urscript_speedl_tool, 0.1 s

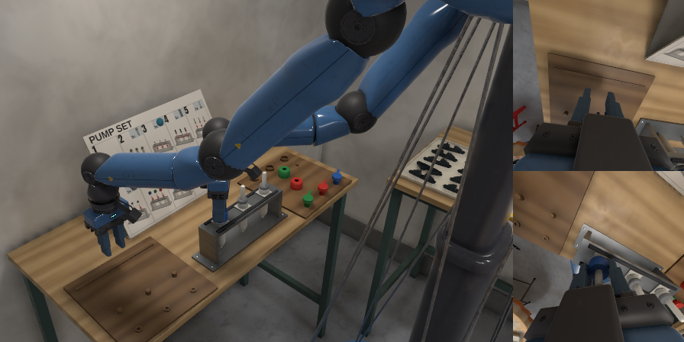R -73 771 976, -1 100 0, 3 0 100, 38. L -329 823 897, 0 100 0, 66 0 76, 30. Base. Camera 1710, 1 55 83, 100 -2 0

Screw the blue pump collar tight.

speedl(in_tool([0.000, 0.000, 0.000, -0.01, 0.01, 1.49]), a=5) # right
rq_move(162) # right
speedl(in_tool([0.000, 0.000, 0.000, 0.00, 0.00, 0.00]), a=5) # left
rq_move(175) # left
set_base([0.000, 0.000, 0.00])
